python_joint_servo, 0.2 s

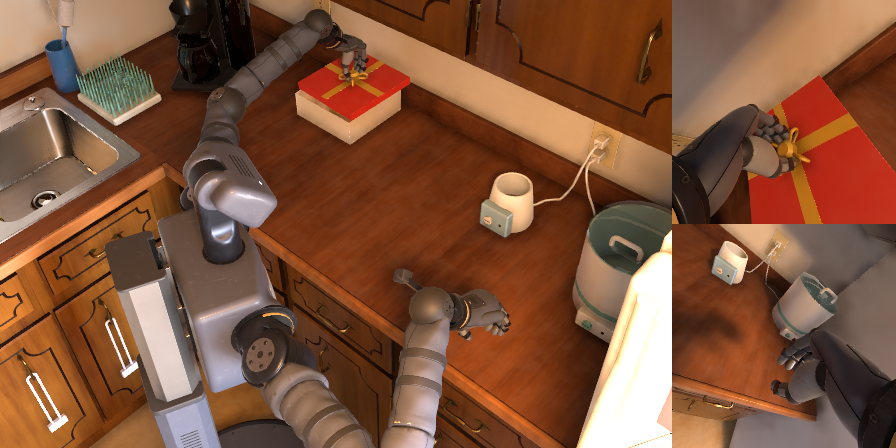R joints 124 81 -97 132 -97 69 -138, 458 -250 173, 15 3 -99, 96 24 15, 25, tips 15 27 125, 21 67 126, 4 67 125, -13 67 122, -28 69 110. L joints 101 69 -78 57 74 -73 10, 600 658 146, 0 0 -100, -92 -39 0, 25, tips 13 -26 126, 21 -65 126, 5 -66 126, -12 -81 122, -27 -81 109. Torso joints 631. Camera -78 -1015 1381, 24 67 -71, 92 -38 -5
right.servo_j([2.156, 1.416, -1.687, 2.312, -1.699, 1.209, -2.417])
right.gripper.move(0.025)
right.move_thumb(0.015, 0.027, 0.125)
right.move_index(0.021, 0.067, 0.126)
right.move_middle(0.004, 0.067, 0.125)
right.move_ring(-0.013, 0.067, 0.122)
right.move_little(-0.028, 0.069, 0.110)
left.servo_j([1.758, 1.201, -1.356, 1.002, 1.288, -1.280, 0.170])
left.gripper.move(0.025)
left.move_thumb(0.013, -0.026, 0.126)
left.move_index(0.021, -0.065, 0.126)
left.move_middle(0.005, -0.066, 0.126)
left.move_ring(-0.012, -0.081, 0.122)
left.move_little(-0.027, -0.081, 0.109)
torso.move(0.631)

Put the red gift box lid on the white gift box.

right.servo_j([2.156, 1.417, -1.688, 2.311, -1.699, 1.208, -2.418])
right.gripper.move(0.026)
left.servo_j([1.735, 1.216, -1.342, 0.949, 1.307, -1.254, 0.102])
left.gripper.move(0.010)
left.move_thumb(0.013, -0.052, 0.119)
left.move_index(0.021, -0.056, 0.123)
left.move_middle(0.005, -0.057, 0.123)
left.move_ring(-0.012, -0.078, 0.122)
